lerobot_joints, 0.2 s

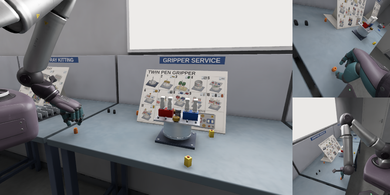R joints -15 51 39 132 81 -66 3, 345 174 53, 12 12 -99, 71 -70 0, 14, tips 15 26 124, 15 67 125, 7 43 75, -10 40 66, -21 39 59. Torso joints 786. Base. Camera 38 -441 311, 78 59 -23, 60 -80 1
{"j1.pos": -15.3, "j2.pos": 51.2, "j3.pos": 38.8, "j4.pos": 131.6, "j5.pos": 81.0, "j6.pos": -65.6, "j7.pos": 3.1, "grip.pos": 14, "thumb_x.pos": 14.6, "thumb_y.pos": 26.4, "thumb_z.pos": 124.0, "index_x.pos": 15.0, "index_y.pos": 66.5, "index_z.pos": 125.0, "middle_x.pos": 6.6, "middle_y.pos": 43.5, "middle_z.pos": 74.6, "ring_x.pos": -9.8, "ring_y.pos": 40.3, "ring_z.pos": 66.0, "little_x.pos": -20.9, "little_y.pos": 38.8, "little_z.pos": 59.3, "t1.pos": 785.7, "forward.pos": 0.0, "left.pos": 0.0, "turn_left.pos": 0.0}

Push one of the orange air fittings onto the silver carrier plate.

{"j1.pos": -15.9, "j2.pos": 52.8, "j3.pos": 38.0, "j4.pos": 130.0, "j5.pos": 80.3, "j6.pos": -65.7, "j7.pos": 2.9, "grip.pos": 14, "thumb_x.pos": 14.5, "thumb_y.pos": 26.0, "thumb_z.pos": 123.8, "index_x.pos": 14.8, "index_y.pos": 66.9, "index_z.pos": 125.0, "middle_x.pos": 6.6, "middle_y.pos": 43.4, "middle_z.pos": 74.6, "ring_x.pos": -10.2, "ring_y.pos": 40.3, "ring_z.pos": 66.5, "little_x.pos": -20.6, "little_y.pos": 38.8, "little_z.pos": 59.3, "t1.pos": 785.6, "forward.pos": 0.1, "left.pos": 0.0, "turn_left.pos": 0.0}
